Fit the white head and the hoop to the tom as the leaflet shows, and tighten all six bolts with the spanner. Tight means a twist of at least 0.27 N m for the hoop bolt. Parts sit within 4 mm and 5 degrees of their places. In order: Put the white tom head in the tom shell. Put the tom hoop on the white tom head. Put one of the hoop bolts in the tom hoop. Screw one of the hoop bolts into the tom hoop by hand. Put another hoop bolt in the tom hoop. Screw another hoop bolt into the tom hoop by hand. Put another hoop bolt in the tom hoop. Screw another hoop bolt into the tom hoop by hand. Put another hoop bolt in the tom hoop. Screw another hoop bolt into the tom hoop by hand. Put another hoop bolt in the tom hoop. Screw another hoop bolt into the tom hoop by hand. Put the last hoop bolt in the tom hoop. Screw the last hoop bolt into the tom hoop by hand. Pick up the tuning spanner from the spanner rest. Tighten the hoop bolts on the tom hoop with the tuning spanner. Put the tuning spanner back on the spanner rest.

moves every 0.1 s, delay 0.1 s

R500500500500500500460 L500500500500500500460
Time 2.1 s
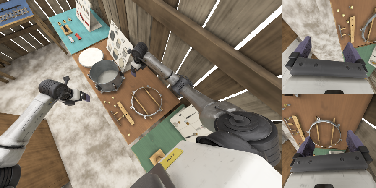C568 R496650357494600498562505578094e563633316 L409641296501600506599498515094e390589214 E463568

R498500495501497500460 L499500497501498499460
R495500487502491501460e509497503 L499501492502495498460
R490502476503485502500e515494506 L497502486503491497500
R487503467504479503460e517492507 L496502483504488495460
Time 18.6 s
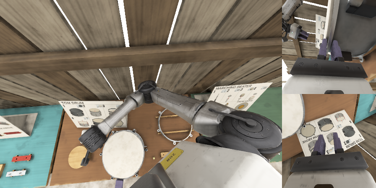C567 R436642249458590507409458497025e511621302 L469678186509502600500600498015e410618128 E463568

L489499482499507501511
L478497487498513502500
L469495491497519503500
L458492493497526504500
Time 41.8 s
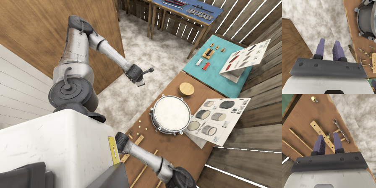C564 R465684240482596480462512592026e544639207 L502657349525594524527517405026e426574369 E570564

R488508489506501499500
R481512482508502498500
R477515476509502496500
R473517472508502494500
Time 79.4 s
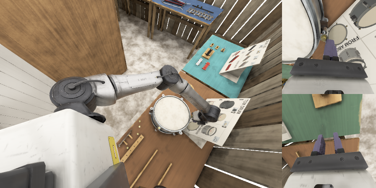C564 R436690182483593468427510567027e523658184 L596681283500600502598500479000e529602320 E570564

L508500532
L502501526
L497500508
L495500492
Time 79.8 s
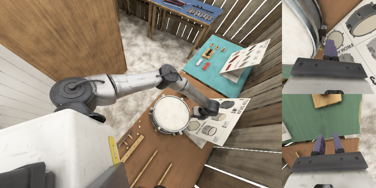C564 R436690182484593468427510567027e523658184 L598681292500600501598501480000e528602321 E570564

L494500484
L495500485
L496502491
L497502497
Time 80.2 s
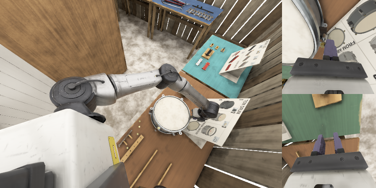C564 R436690182484593468427510567027e523658184 L597680288500600502598500480000e528602322 E570564

hold
L498500498
L501493498
L504484497
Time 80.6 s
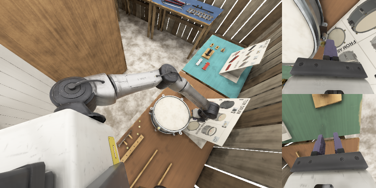C564 R436690182484593468427510567027e523658184 L597680288500600502598500479000e528602321 E570564

L500473498500504499500
L492469500501510497527e496477521
L478472501502519494500
L466477500504527491500
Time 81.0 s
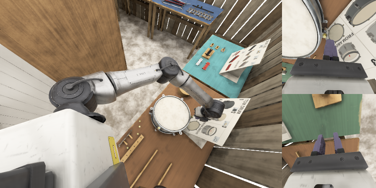C564 R436690182483593468427510567027e523658184 L595669287504600503595497469000e528596326 E570564

L456482500505535489500
L450485499507540488500
L444490499509542489500e472481534
L441494498509543491500
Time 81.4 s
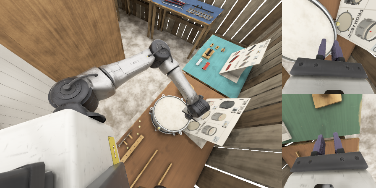C564 R436690182483593468427510567027e523658184 L575661287523597505564489424023e517587343 E570564

L439498498508543497500
L437500499508543504500e479484520
L436501499507544509500e485480514
L436502499506544513500e489482510
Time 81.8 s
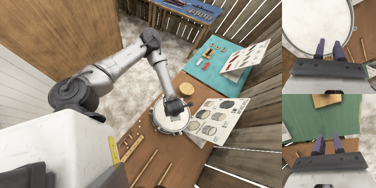C564 R436690182483593468427510567027e523658184 L548660287526596500505498400027e507580354 E570564

L437506500507543514500e489497508
L441512500506544512500e487512507
L446523499505545510500e487525506
L454532500504545507500e484537504
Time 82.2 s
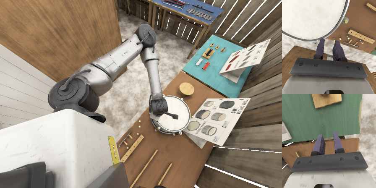C564 R436690182483593468427510567027e523658184 L521663287508600497442502418027e501579358 E570564

L461542500503544504500e479548502
L467549500502543502500e479548499
L472550500501540501500e478544497
L476545500500536500500e476539497
